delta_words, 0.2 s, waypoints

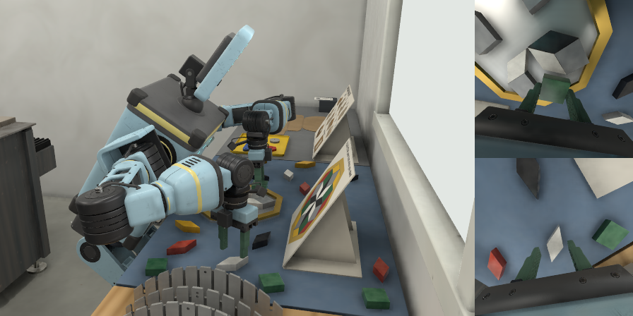R -4 563 955, 0 100 0, 78 0 -62, 53. L 81 551 1370, 9 100 -1, 19 0 98, 48. Base. Camera 1464, 0 32 95, 100 -1 0

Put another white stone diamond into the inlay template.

R right 1 down 14 near 1 cw 1 L right 1 down 6 near 2 cw 1 close 10
